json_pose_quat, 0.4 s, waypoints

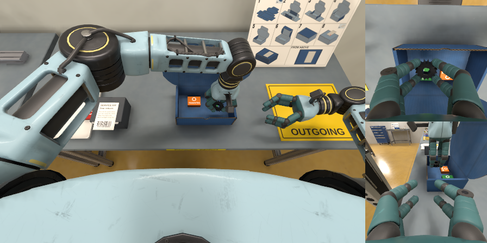R 357 -302 940, 0 94 -34, 100 0 0, 32, tips 19 -24 131, 19 24 131, -19 24 131, -19 -24 131. L 398 -134 923, 0 0 -100, -1 100 0, 20, tips 19 18 130, 19 -18 130, -19 -18 130, -19 18 130. Base. Head 0 66. Camera 113 -3 1417, 41 0 -91, 0 -100 0
{"right": {"position": [0.357, -0.302, 0.940], "rotation": [0.407, -0.579, -0.579, -0.404], "gripper": 0.032, "thumb": [0.019, -0.024, 0.131], "index": [0.019, 0.024, 0.131], "middle": [-0.019, 0.024, 0.131], "ring": [-0.019, -0.024, 0.131]}, "left": {"position": [0.398, -0.134, 0.923], "rotation": [0.000, 0.003, -1.000, -0.001], "gripper": 0.020, "thumb": [0.019, 0.018, 0.130], "index": [0.019, -0.018, 0.130], "middle": [-0.019, -0.018, 0.130], "ring": [-0.019, 0.018, 0.130]}, "base": [0.000, 0.000, 0.000], "head": [0.000, 1.151]}

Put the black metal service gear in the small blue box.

{"right": {"position": [0.357, -0.301, 0.940], "rotation": [0.407, -0.580, -0.579, -0.404], "gripper": 0.031, "ring": [-0.019, -0.023, 0.131]}, "left": {"position": [0.398, -0.132, 0.849], "rotation": [0.000, 0.003, -1.000, 0.000], "gripper": 0.005, "thumb": [0.019, 0.008, 0.126], "index": [0.019, -0.003, 0.124], "middle": [-0.019, -0.001, 0.124], "ring": [-0.019, 0.002, 0.124]}}
